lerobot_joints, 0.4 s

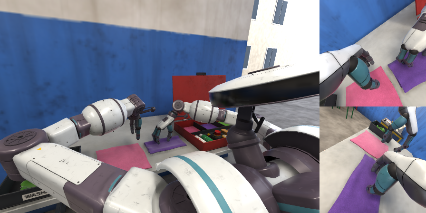R joints 117 41 -78 91 109 -68 -45, 772 -67 857, 0 2 -100, -1 100 2, 55, tips 21 20 153, 30 96 155, 6 96 155. L joints 127 46 -82 111 61 -78 64, 785 115 932, 0 -4 -100, -100 6 0, 65, tips 21 -15 154, 30 -101 155, 6 -100 155. Torso joints 280. Base. Camera -59 343 1361, 87 -40 -28, -41 -91 2
{"right_j1.pos": 117.0, "right_j2.pos": 40.5, "right_j3.pos": -77.8, "right_j4.pos": 91.0, "right_j5.pos": 109.1, "right_j6.pos": -68.2, "right_j7.pos": -44.8, "right_grip.pos": 46, "right_thumb_x.pos": 21.4, "right_thumb_y.pos": 20.2, "right_thumb_z.pos": 153.1, "right_index_x.pos": 29.7, "right_index_y.pos": 95.7, "right_index_z.pos": 154.7, "right_middle_x.pos": 5.9, "right_middle_y.pos": 96.2, "right_middle_z.pos": 154.5, "left_j1.pos": 126.7, "left_j2.pos": 46.3, "left_j3.pos": -82.4, "left_j4.pos": 111.3, "left_j5.pos": 61.3, "left_j6.pos": -78.1, "left_j7.pos": 63.8, "left_grip.pos": 55, "left_thumb_x.pos": 21.1, "left_thumb_y.pos": -14.8, "left_thumb_z.pos": 153.5, "left_index_x.pos": 29.9, "left_index_y.pos": -100.6, "left_index_z.pos": 154.8, "left_middle_x.pos": 5.8, "left_middle_y.pos": -100.5, "left_middle_z.pos": 154.7, "t1.pos": 280.2, "forward.pos": 0.0, "left.pos": 0.0, "turn_left.pos": 0.0}

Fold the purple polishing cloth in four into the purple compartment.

{"right_j1.pos": 116.4, "right_j2.pos": 40.5, "right_j3.pos": -77.8, "right_j4.pos": 91.0, "right_j5.pos": 108.6, "right_j6.pos": -67.8, "right_j7.pos": -45.0, "right_grip.pos": 47, "right_thumb_x.pos": 21.5, "right_thumb_y.pos": 19.9, "right_thumb_z.pos": 153.2, "right_index_x.pos": 29.7, "right_index_y.pos": 95.9, "right_index_z.pos": 154.7, "right_middle_x.pos": 5.9, "right_middle_y.pos": 96.3, "right_middle_z.pos": 154.6, "left_j1.pos": 126.7, "left_j2.pos": 46.3, "left_j3.pos": -82.4, "left_j4.pos": 111.3, "left_j5.pos": 61.3, "left_j6.pos": -78.1, "left_j7.pos": 63.8, "left_grip.pos": 55, "left_thumb_x.pos": 21.2, "left_thumb_y.pos": -14.2, "left_thumb_z.pos": 153.4, "left_index_x.pos": 30.0, "left_index_y.pos": -101.1, "left_index_z.pos": 154.9, "left_middle_x.pos": 5.8, "left_middle_y.pos": -100.6, "left_middle_z.pos": 154.7, "t1.pos": 280.1, "forward.pos": -0.1, "left.pos": 0.1, "turn_left.pos": 0.0}
